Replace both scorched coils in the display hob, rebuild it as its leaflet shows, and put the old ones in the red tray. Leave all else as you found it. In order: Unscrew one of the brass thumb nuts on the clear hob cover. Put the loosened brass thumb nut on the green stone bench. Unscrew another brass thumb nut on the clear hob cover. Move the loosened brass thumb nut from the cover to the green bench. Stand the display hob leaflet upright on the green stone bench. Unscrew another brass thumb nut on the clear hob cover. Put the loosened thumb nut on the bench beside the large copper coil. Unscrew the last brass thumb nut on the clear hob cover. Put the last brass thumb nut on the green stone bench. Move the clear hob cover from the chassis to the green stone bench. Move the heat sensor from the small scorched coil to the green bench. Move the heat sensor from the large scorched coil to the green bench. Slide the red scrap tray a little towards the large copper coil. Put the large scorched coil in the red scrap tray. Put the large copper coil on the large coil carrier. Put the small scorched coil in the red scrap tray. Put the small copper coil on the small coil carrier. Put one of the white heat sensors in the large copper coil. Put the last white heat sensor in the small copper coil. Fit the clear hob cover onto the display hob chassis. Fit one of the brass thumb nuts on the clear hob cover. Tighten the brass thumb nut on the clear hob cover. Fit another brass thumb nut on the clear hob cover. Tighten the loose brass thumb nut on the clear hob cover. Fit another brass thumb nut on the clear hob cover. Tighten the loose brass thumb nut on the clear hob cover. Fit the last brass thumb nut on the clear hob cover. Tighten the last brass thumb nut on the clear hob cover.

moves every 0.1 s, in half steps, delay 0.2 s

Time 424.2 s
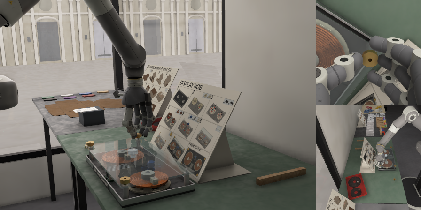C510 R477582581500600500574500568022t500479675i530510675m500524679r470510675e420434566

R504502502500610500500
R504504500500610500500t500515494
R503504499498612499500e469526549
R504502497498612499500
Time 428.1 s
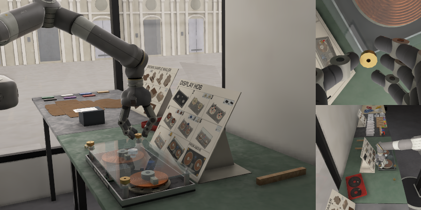C510 R478583582500600500402500482033t500471675i530522676m500528679r470522677e394465605

R500500500500392500500i500503501r500503501
R500500500500392500500i500502501
R500498500500392500500
R500498500502392501500m500499500e526462466
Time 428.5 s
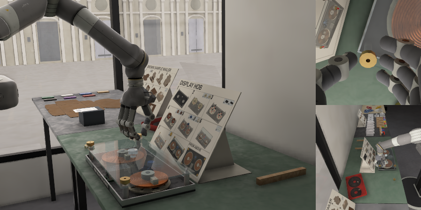C510 R477583581500600499439500421033t500471675i530526678m500527678r470526678e400455598

R501498498502392501500
R501500498500392500500
R500498500500392500500
R500498500500392500500
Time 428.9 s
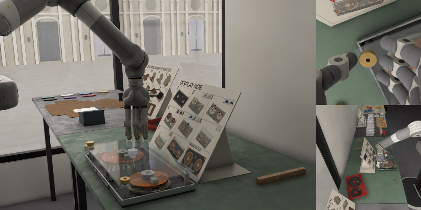C510 R478583581500600500518500402033t500471675i530526678m500527678r470526678e406446590

R500498500500392500500
R498500499500392500500
R500500500500392500500
R500500500500394500500
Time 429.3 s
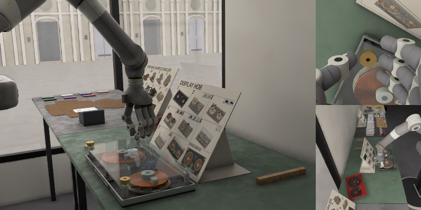C510 R478583581500600500586500448032t500471675i530526678m500527678r470526678e412439580

R500498500499392502500
R500498500499392502500
R500498500502394501500e523488462
R501500498502392501500
